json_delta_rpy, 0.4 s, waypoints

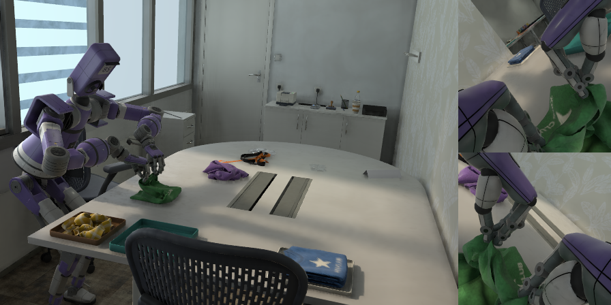R 462 -45 98, 21 13 -97, 82 51 25, 0, tips 15 50 122, 27 49 125, 4 46 125, -13 47 121. L 471 61 98, 21 -13 -97, -83 51 -25, 0, tips 14 -37 125, 19 -51 126, 4 -48 125, -12 -47 122. Base. Camera 1403 -1876 782, -27 93 -26, 95 30 6

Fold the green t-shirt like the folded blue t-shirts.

{"right": {"position": {"x": -3.5, "y": 0.6, "z": -4.8}, "rotation": {"roll": -0.2, "pitch": 0.6, "yaw": 0.4}, "thumb": {"thumb_x": 2.9, "thumb_y": 15.7, "thumb_z": -8.2}, "index": {"index_x": -7.8, "index_y": -13.1, "index_z": -6.2}, "middle": {"middle_x": 0.3, "middle_y": -7.0, "middle_z": -3.3}, "ring": {"ring_x": 0.0, "ring_y": -0.1, "ring_z": -0.1}}, "left": {"position": {"x": -3.9, "y": 0.0, "z": -4.9}, "rotation": {"roll": 0.1, "pitch": 0.1, "yaw": -0.1}, "thumb": {"thumb_x": 3.9, "thumb_y": -27.0, "thumb_z": -10.9}, "index": {"index_x": 0.3, "index_y": 17.6, "index_z": -7.0}, "middle": {"middle_x": 0.6, "middle_y": 5.6, "middle_z": -2.7}, "ring": {"ring_x": 0.0, "ring_y": 0.1, "ring_z": 0.0}}}
